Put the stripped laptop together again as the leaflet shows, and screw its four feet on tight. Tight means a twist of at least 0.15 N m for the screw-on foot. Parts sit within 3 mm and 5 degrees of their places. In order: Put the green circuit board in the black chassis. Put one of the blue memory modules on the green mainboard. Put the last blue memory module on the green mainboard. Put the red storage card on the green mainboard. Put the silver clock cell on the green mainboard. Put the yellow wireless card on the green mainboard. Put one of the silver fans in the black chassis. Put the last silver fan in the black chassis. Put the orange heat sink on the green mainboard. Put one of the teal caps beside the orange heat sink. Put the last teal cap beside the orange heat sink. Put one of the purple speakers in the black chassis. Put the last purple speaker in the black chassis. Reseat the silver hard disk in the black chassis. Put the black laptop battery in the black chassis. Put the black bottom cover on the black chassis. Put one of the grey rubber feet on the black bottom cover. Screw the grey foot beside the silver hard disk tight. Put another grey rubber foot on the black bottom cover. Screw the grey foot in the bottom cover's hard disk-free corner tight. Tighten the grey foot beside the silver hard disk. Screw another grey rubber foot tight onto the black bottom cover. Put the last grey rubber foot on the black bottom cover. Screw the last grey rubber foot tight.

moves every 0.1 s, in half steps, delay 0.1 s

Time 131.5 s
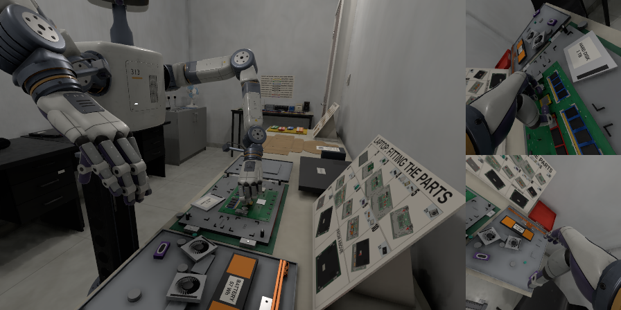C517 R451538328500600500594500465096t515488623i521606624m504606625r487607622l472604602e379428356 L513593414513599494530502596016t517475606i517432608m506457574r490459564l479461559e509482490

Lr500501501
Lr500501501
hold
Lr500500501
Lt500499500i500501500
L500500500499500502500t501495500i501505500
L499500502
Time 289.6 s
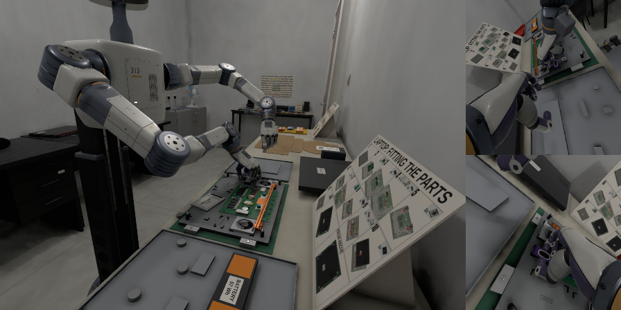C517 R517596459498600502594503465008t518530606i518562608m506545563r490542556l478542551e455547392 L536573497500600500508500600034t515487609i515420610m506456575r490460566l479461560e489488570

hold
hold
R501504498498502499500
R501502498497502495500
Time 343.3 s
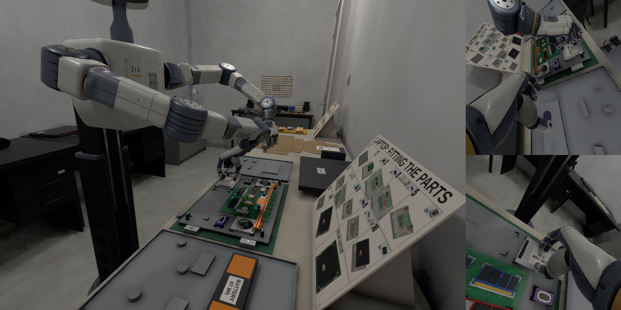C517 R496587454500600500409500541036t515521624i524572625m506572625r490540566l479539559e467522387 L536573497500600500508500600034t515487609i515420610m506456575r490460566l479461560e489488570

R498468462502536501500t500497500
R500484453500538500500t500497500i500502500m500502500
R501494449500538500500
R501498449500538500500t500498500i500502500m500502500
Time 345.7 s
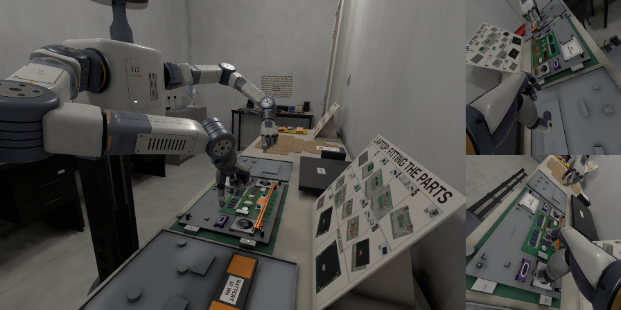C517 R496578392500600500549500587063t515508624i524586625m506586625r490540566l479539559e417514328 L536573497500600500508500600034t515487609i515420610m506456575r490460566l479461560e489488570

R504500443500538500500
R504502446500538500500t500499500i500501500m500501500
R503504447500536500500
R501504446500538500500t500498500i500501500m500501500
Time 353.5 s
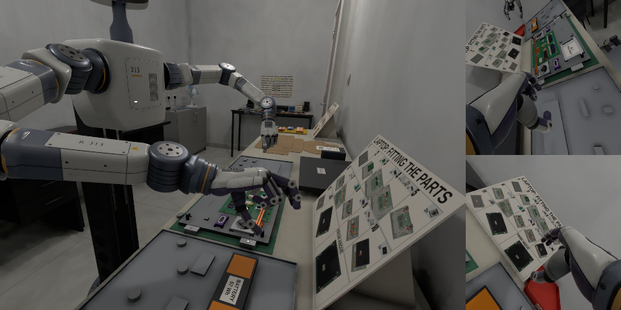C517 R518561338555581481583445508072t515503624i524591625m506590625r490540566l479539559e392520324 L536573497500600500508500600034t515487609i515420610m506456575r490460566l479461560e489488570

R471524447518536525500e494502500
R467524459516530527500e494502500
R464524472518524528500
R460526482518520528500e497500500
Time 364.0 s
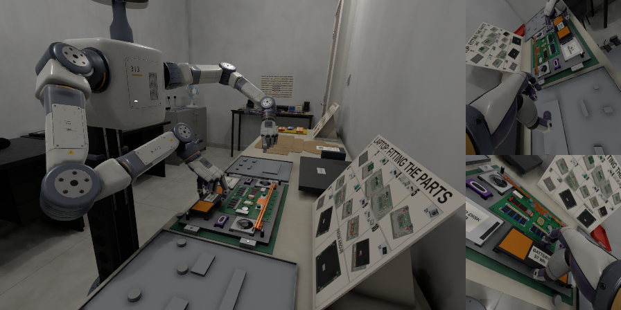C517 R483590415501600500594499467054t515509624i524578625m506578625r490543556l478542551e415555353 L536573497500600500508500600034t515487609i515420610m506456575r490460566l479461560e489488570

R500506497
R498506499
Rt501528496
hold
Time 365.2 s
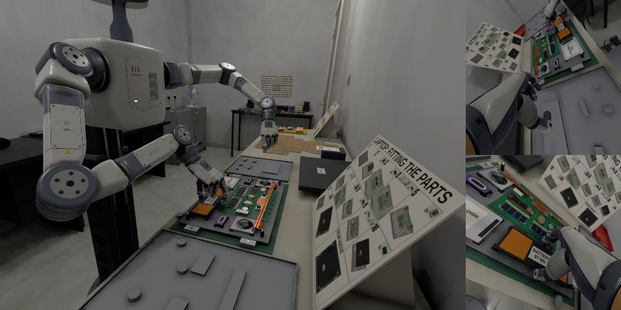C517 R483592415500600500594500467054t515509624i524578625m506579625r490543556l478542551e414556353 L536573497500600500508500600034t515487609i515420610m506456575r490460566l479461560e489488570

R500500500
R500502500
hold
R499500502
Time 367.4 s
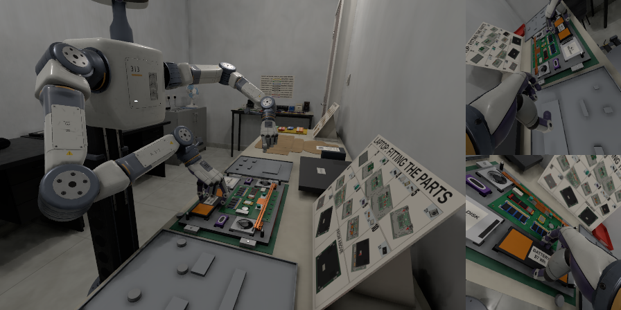C517 R483592415500600500594500466055t515509624i524579625m507579625r490543556l478542551e415556353 L536573497500600500508500600034t515487609i515420610m506456575r490460566l479461560e489488570

Rt500496500i500504500m500504500
Ri500504500m500504500
hold
Rt500501500i500504500m500504500r500500503l500500502
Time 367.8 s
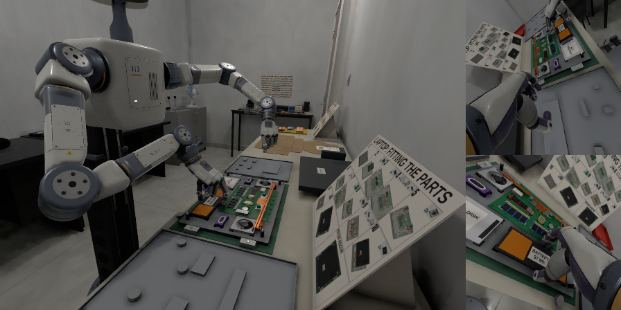C517 R483592415501600500594500466063t515505624i524583625m507583625r490543556l478542551e415556353 L536573497500600500508500600034t515487609i515420610m506456575r490460566l479461560e489488570

Rr500500504l501498505
R500496500t500502500i500503500r500496505l501496505
R500490500i500503500m500503500r500498505l501498505
R500488500i500503500m500501500r500500503l500500503
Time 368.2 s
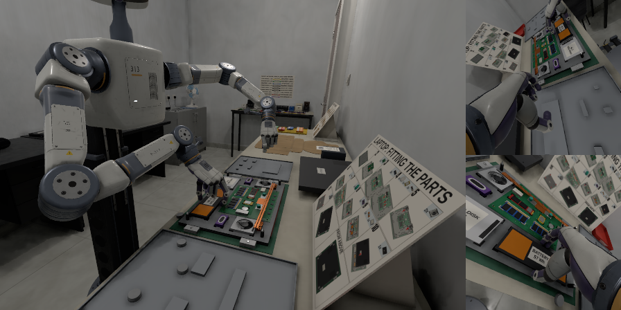C517 R483591415501600500594500466065t515506624i524586625m507586625r490540561l479539556e415556353 L536573497500600500508500600034t515487609i515420610m506456575r490460566l479461560e489488570

R500488500i500501500r500501503l500500503
R500490500r500500502
Rt500501500i500499500
Rr500499501
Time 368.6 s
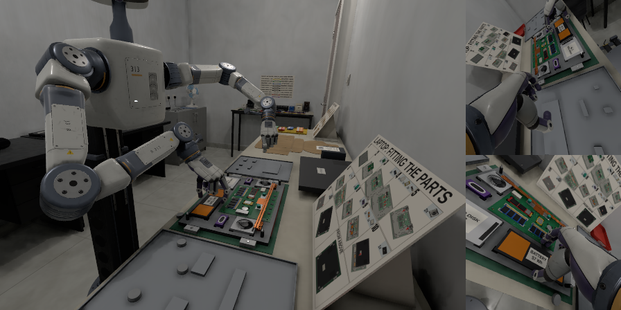C517 R483589415500600500594500466066t515506624i524587625m507587625r490541565l479539559e415556353 L536573497500600500508500600034t515487609i515420610m506456575r490460566l479461560e489488570

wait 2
Rt500511500i500489500m500488500
R499500502t500504500i500498500m500498500
Rt501512499i499495500m500494499r500500498l500501498
Rt500507500i500493500m500494500r500500501l500500501
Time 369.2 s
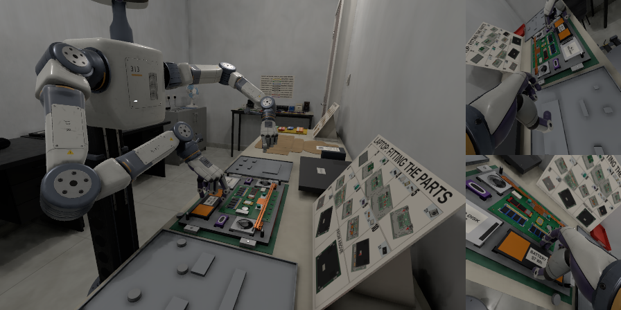C517 R483589415500600500594500466053t515513625i524581626m507581626r490540566l479539559e415556353 L536573497500600500508500600034t515487609i515420610m506456575r490460566l479461560e489488570

Rt500501500i500497500m500497500r500500501l500500501
Rt500510499i500493499m500493499r500500499l500500499
Rt500503500i500494500m500495500r500501500l501500500
Rt500503500i500495500
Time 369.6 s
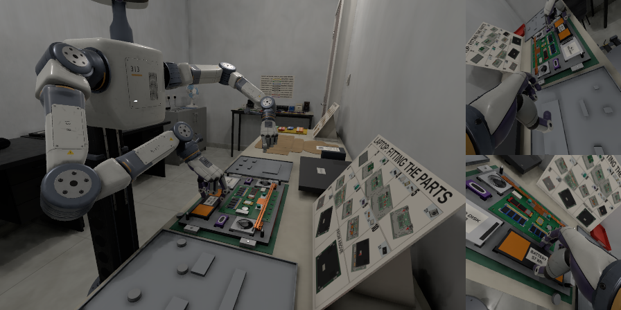C517 R483589415500600500594500466037t515522624i524574625m507574625r490540565l478539559e415556353 L536573497500600500508500600034t515487609i515420610m506456575r490460566l479461560e489488570

Rt500501500i500499500m500499500r500500501l500500501
Rt501513497i499495498m499494498r500500498l500500498
Rt500503500i500498500m500498500r500499500l499500500
Rt500507498i500494499m500495499r500500498l500500499
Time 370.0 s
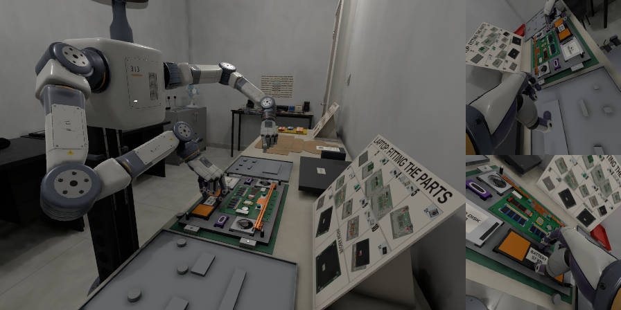C517 R483589415500600500594500466024t516529623i523569624m506569624r490540565l479539558e415556353 L536573497500600500508500600034t515487609i515420610m506456575r490460566l479461560e489488570

Rt499493501i501502501m500502501r500500501l500500501
Rr500500501
Rt500494502
Rt500498501i500501500
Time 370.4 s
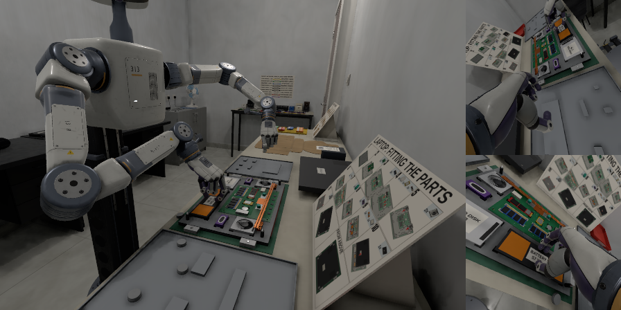C517 R483589415500600500594500466030t515525624i524569625m506570625r490540566l479539559e415556353 L536573497500600500508500600034t515487609i515420610m506456575r490460566l479461560e489488570

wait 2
R498502499
R498504499
R498506499
R501506498
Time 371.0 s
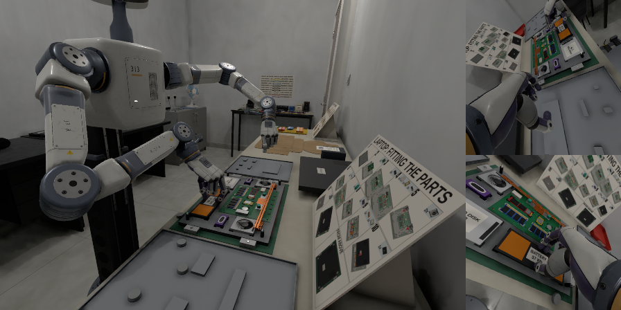C517 R483590415500600500594500466031t515524624i524570625m506570625r490540566l479539559e415556353 L536573497500600500508500600034t515487609i515420610m506456575r490460566l479461560e489488570

R500504500
R498504499
R497506500
R498508499
R500510500
R500512500
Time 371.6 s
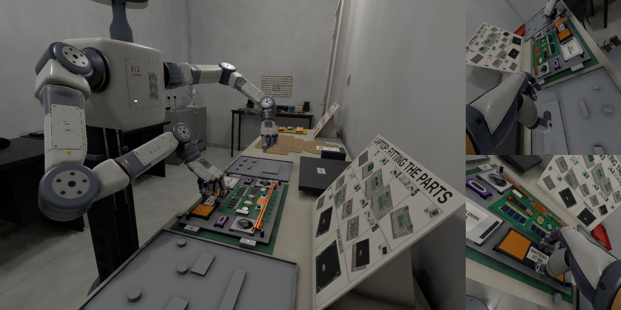C517 R482590415501600501594500466031t515524624i524570625m506570625r490540566l479539559e415556353 L536573497500600500508500600034t515487609i515420610m506456575r490460566l479461560e489488570

R500514500
R501516498t501499500
R501500498
hold
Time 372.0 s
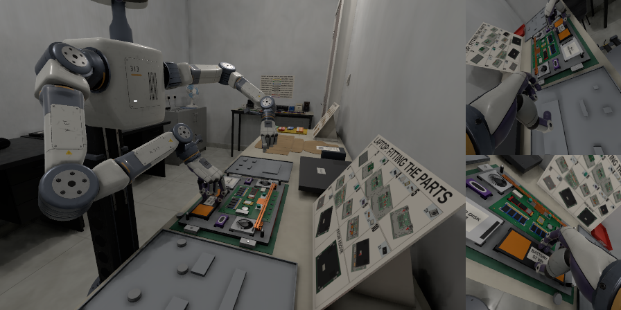C517 R482590415500600501594500466031t515524624i524570625m506570625r490540566l479539559e415556353 L536573497500600500508500600034t515487609i515420610m506456575r490460566l479461560e489488570

hold
hold
hold
hold
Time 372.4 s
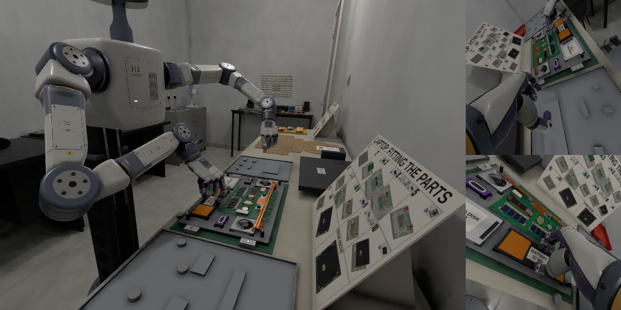C517 R482590415500600500594500466031t515524624i524570625m506570625r490540566l479539559e415556353 L536573497500600500508500600034t515487609i515420610m506456575r490460566l479461560e489488570

R498480499t500493500i500506500m500506500
R500458497501500498500t500491500i500507500m500507500
R506446492507504498500t500489500i500510500m500510500
R513450488513510500500t500495500i500505500m500505500
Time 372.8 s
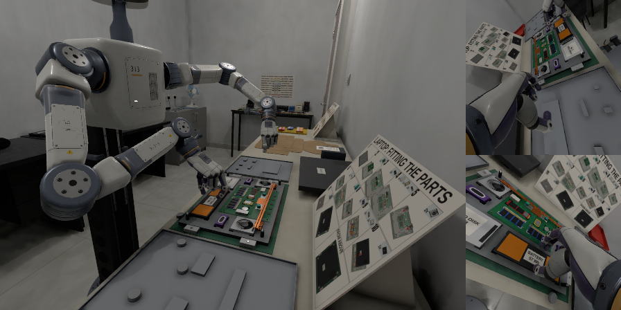C517 R483583414501600502594500465047t515515624i524577625m506577625r490540566l479539559e416555353 L536573497500600500508500600034t515487609i515420610m506456575r490460566l479461560e489488570

R522460477520516501500t500495500i500506500m500506500
R529470469526520501500t500496500i500505500m500505500
R528478466527522499500t500495500i500505500m500505500e484490481
R528480466528522498500t500496500i500504500m500504500
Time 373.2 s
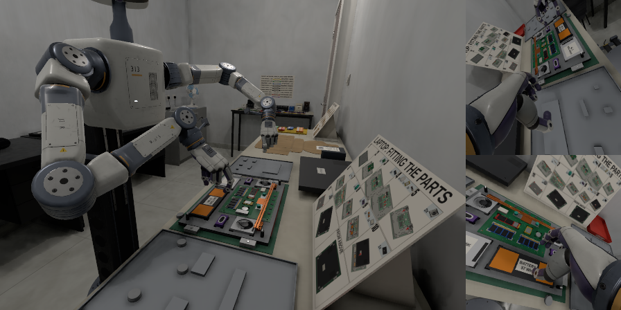C517 R488576409502598519588507453060t515510624i524584625m506584625r490540566l479539559e415553350 L536573497500600500508500600034t515487609i515420610m506456575r490460566l479461560e489488570

R527480468528522498500t500496500i500503500m500503500
R526478467530522499500t500496500i500504500m500504500
R526478467530522499500
R526480469527522499500t500496500i500504500m500504500
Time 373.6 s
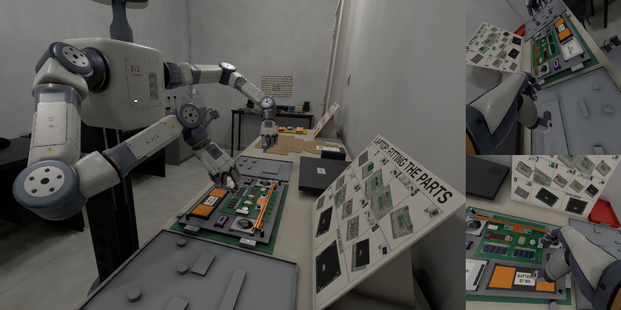C517 R494571403508592539580518442069t515505624i524589625m506589625r490540566l479539559e411552348 L536573497500600500508500600034t515487609i515420610m506456575r490460566l479461560e489488570

R526482469527522499500
R526482469530522499500t500496500i500504500m500504500
R529482469530522499500t500497500
R527484471527522499500t500496500i500504500m500504500
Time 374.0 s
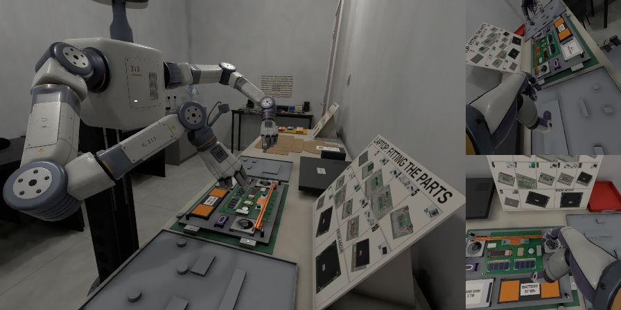C517 R500567398515582556570531435077t515501624i524593625m506593625r490540566l479539559e409553347 L536573497500600500508500600034t515487609i515420610m506456575r490460566l479461560e489488570

R526482469527522499500
R523480470528522498500t500496500i500504500m500504500
R525480471528522498500
R525482471528522500500t500496500i500504500m500504500
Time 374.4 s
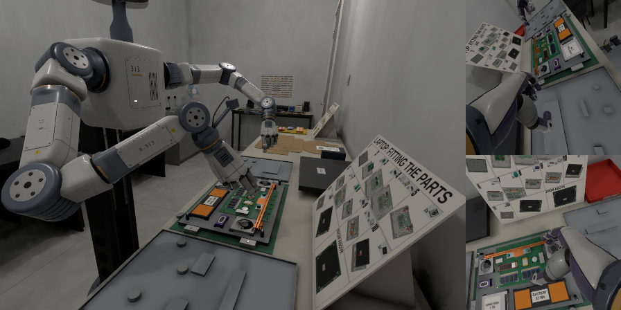C517 R506562392526569568559544432086t515496624i524598625m506597625r490540566l479539559e408554348 L536573497500600500508500600034t515487609i515420610m506456575r490460566l479461560e489488570

R525484471528522500500e499502502
R523486470528524498500t500497500i499503500m500504500
R522486471528524498500t500498500
R522486474528522498500t500497500i500503500m500504500
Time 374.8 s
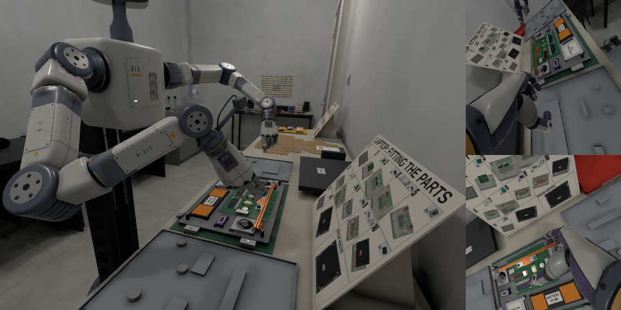C517 R511558386538553575548558434094t515492624i523602625m506602625r490540566l479539559e407555349 L536573497500600500508500600034t515487609i515420610m506456575r490460566l479461560e489488570

R528484474528522500500
R528484474528520500500t500497499i500503499m500503500
R523486475525520498500
R518488479521518500500m500502500
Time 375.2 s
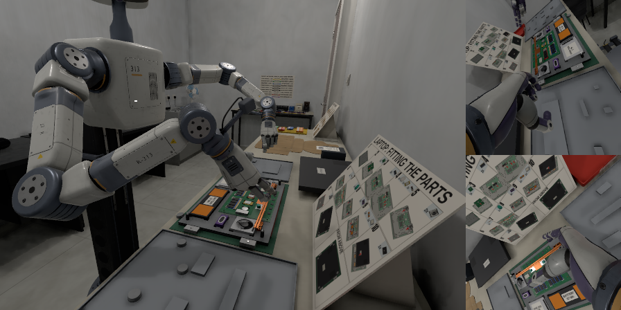C517 R517555381550537578539571441096t515489623i524605625m506605625r490540566l479539559e409557352 L536573497500600500508500600034t515487609i515420610m506456575r490460566l479461560e489488570

R514490483516514500500t500499500
R510492488511508499500
R505496494507504498500
R501498498
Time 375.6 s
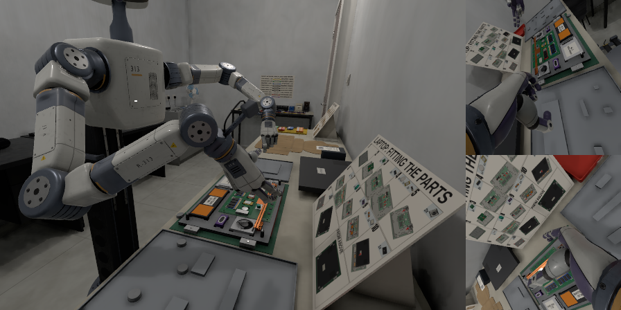C517 R520553378556530577535576445096t515488623i524605624m506606625r490540566l479539559e410557353 L536573497500600500508500600034t515487609i515420610m506456575r490460566l479461560e489488570

hold
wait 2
L502498494497498500500
L504494480493496499500
L507486461487492500500
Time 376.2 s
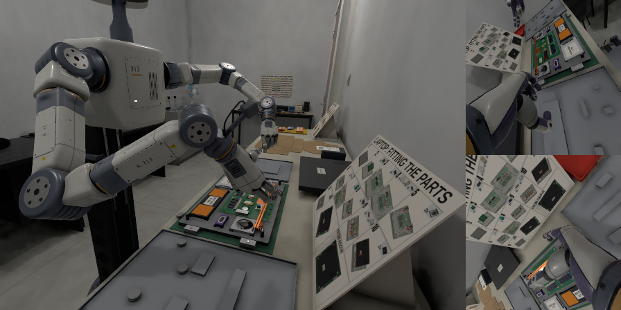C517 R520552378556530577535576445096t515488623i524605624m506606625r490540566l479539559e410557353 L537573496500600499507501600034t515487609i515420610m506456575r490460566l479461560e489488570

L508478441480486502500
L513468422472482502500
L518458408465476504500
L522448400459470508500
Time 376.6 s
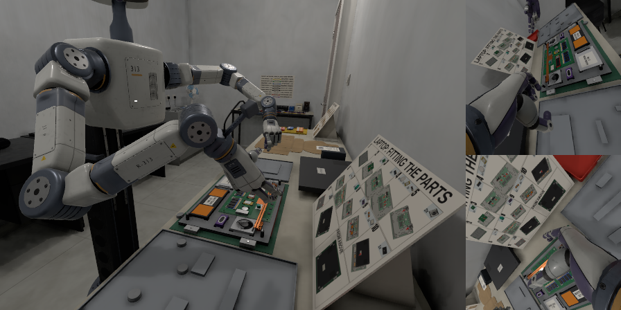C517 R520552378556530577535576445096t515488623i524605624m506606625r490540566l479539559e410557353 L539567481500598482496518598034t515487609i515420610m506456575r490460566l479461560e492490567

L524438394454464511500
L530430394452458517500
L534424401449454523500
L538422412447450531500
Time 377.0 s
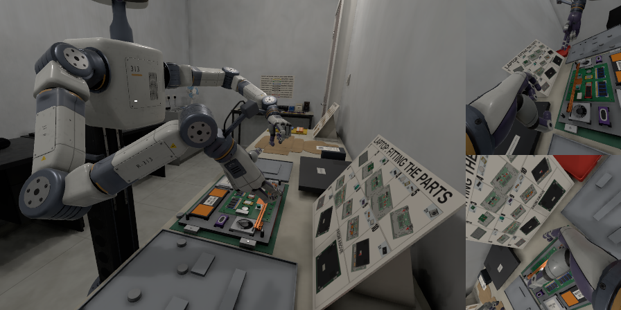C517 R520552378556530577535576445096t515488623i524605624m506606625r490540566l479539559e410557353 L545553458500588452468545583034t515487609i515420610m506456575r490460566l479461560e495496563

L544426427449446538500
L547436445451442545500
L547452463455442553500
L542470481460444560500e497566485
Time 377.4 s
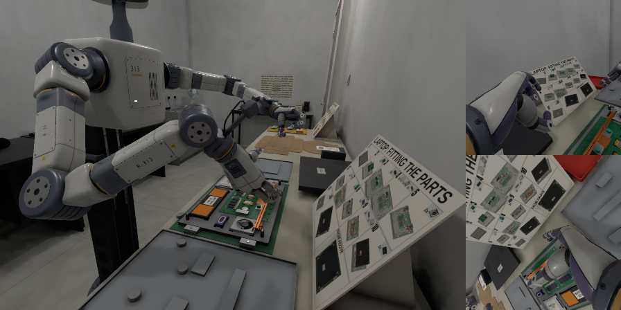C517 R520552378556530577535576445096t515488623i524605624m506606625r490540566l479539559e410557353 L554538443502565424427553543034t515487609i515420610m506456575r490460566l479461560e497507560

L538488495463446566500
L528510508469450571500e489568488
L517524514475454573500e486568488
L500536518479462574500e482564490
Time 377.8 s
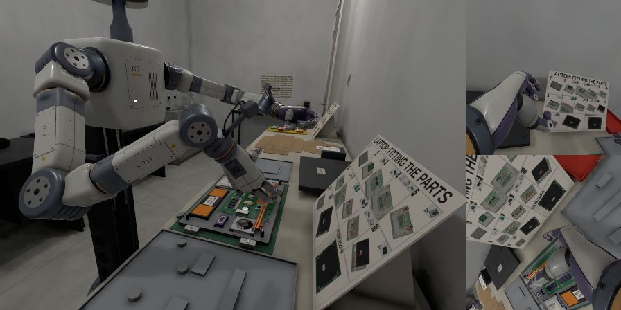C517 R520553378556530577535576445096t515488623i524605624m506606625r490540566l479539559e410558353 L561536442506546412401514500034t515487609i515420610m506456575r490460566l479461559e495520557

L488540521482468571500e480556493
L476544522486474569500e478550495
L468544520490480565500e478546495
L462540517491486560500e477542496
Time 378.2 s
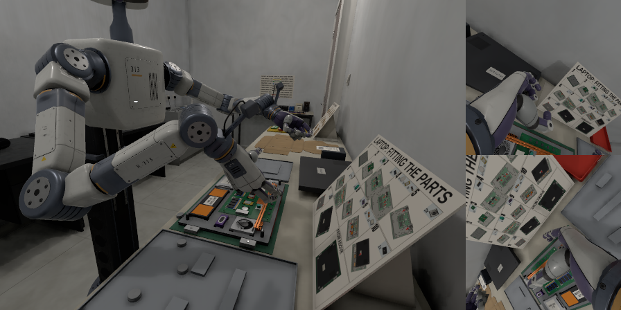C517 R520552378556530577535576445096t515488623i524605624m506606625r490540566l479539559e410558353 L558544446505538407410462480034t515487609i515420610m506456575r490460566l479461560e490531556

L460534516492490553500e477536499
L461526515494494545500e480528499
L466518513494498535500e484524500
L474512512496500526500
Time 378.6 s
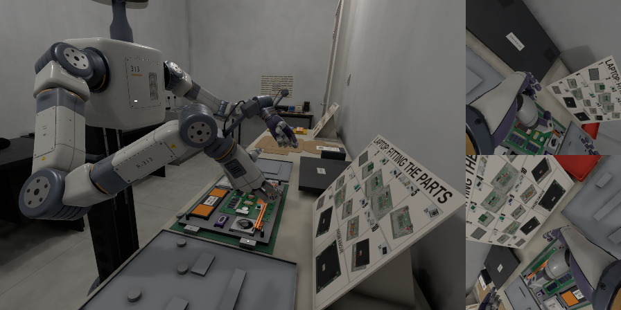C517 R520552378556530577535576445096t515488623i524605624m506606625r490540566l479539559e410557353 L549551449498532405431431478034t515487609i515420610m506456575r490460566l479461560e486538556

L481510507499500517500e492512501
L492504504501500508500
hold
hold
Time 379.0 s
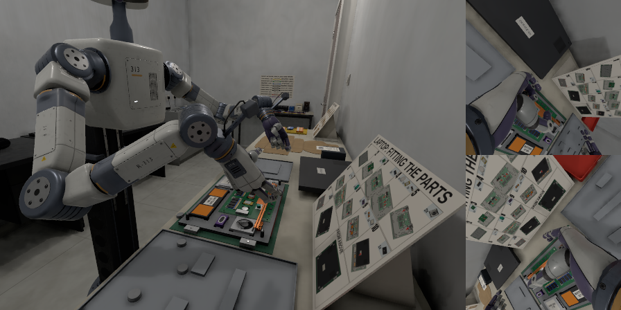C517 R520552378556530577535576445096t515488623i524605624m506606625r490540566l479539559e410558353 L546552451495531405439424478034t515487609i515420610m506456575r490460566l479461560e485539556

hold
Rt503501501i500501500
Rt525513502i501511496m500506499r500499504l500500501
Rt552546494i502523487m499520496r499505528l500500512
Rt556575475i502530479m498536486r496541553l494515536
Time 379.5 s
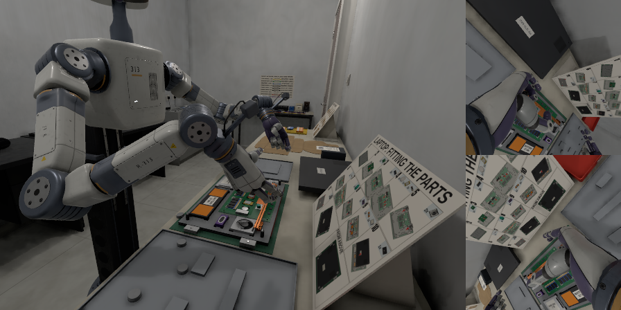C517 R520552378556530577535576445096t531495625i524612622m506610625r490539569l479539560e410558353 L546552451495531405439424478034t515487609i515420610m506456575r490460566l479461560e485539556

Rt526589457i502528476m498532484r493594534l484556540
Rt489573458i502517484m499524483r494596500l481577515
Rt477542475i501508491m500512489r498556482l484563490
Rt483517490m500506493l495528485
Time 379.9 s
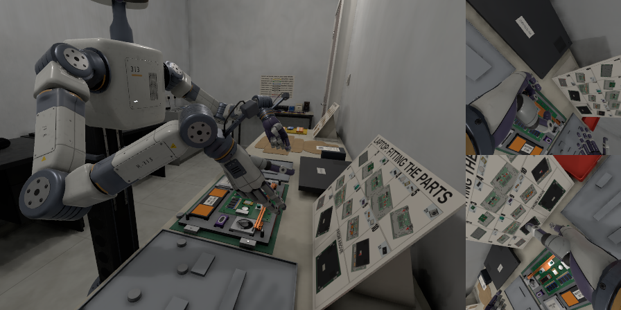C517 R520552378556530577535576445036t568594581i526639602m505649606r483633608l461604600e410558353 L546552451495531405439424478034t515487609i515420610m506456575r490460566l479461559e485539556

Rt492506497r499506494l501508493
Rm500501499r499506494l502505495 Lt502499501i500498501
Lt521490504i500485504m500500511r500501504
Lt544468499i502463502m498482539r499495528l500501510
